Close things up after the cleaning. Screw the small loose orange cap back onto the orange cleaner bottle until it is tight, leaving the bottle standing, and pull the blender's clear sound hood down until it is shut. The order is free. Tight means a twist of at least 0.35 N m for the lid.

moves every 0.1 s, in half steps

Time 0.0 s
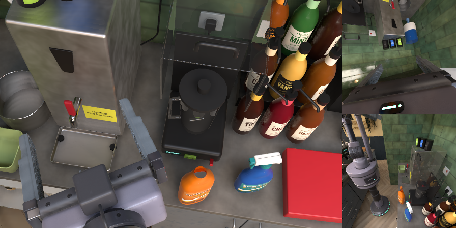C564 R480614299465536587408504461110e428603220

hold
R502504500
R508514501496502496500
R520534505489502493500
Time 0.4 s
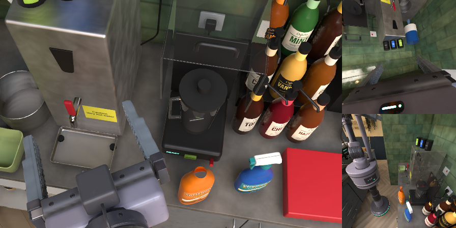C564 R482617299466539586408504462110e428603220

R535558508483504487500
R549578509477506482500
R563594510470508476500
R575604509468508468500
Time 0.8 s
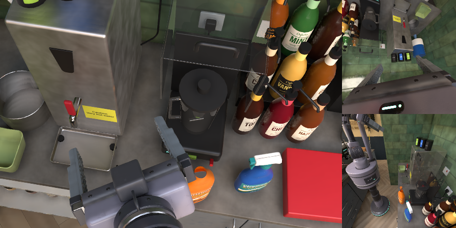C564 R493635302476558578408511464110e435601218

R585610510467508462500
R595608513467506454500
R602598521470504446500
R602582531476502442500
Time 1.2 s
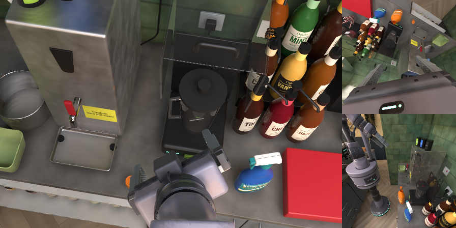C564 R514658306501578563415534460110e446598218

R597562543481498437500
R587542560489492435500
R570520577497486434500
R549502591504482438500
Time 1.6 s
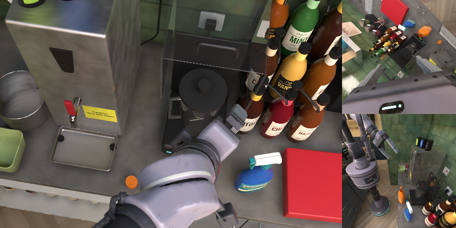C564 R532666321532574559442564450110e457596223

R523488599510478443500
R499478600516476449500
R481474594519474457500
R468476583518476467500
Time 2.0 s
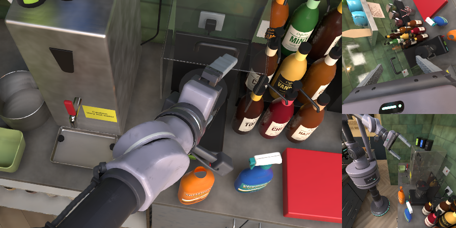C564 R532663339543557570474582449110e463595229

R465478569514478475500
R466482553513484481500
R474488532509490489500
R485496513506494496500
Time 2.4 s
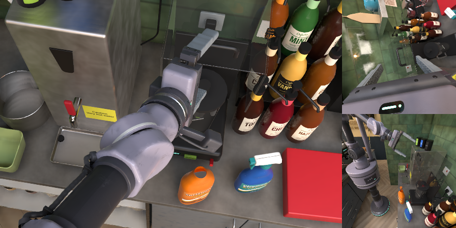C564 R526659351541545579492588454110e465595232

R492498505
hold
hold
hold
hold
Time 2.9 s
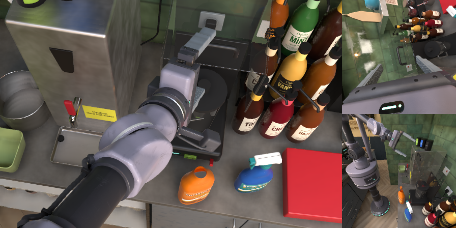C564 R525659351541544580493589455110e465595232

R501502508500500500460
R503506516500500500460
R506510524500498500460
R506514530
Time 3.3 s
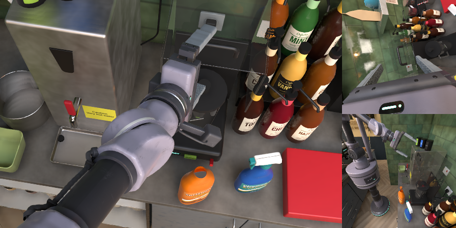C564 R526660353541544580493589455110e466595235

R506516532
R506514532500500502460
R506514532500498502460
R508514531
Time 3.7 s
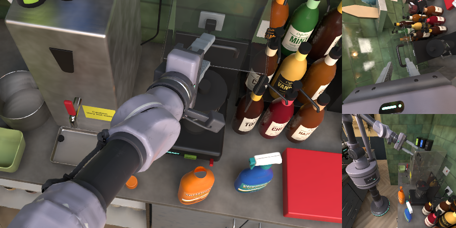C564 R527663360540545580492589454043e470596243

R512516531
R512518531
R510514525
R507510518500500500476
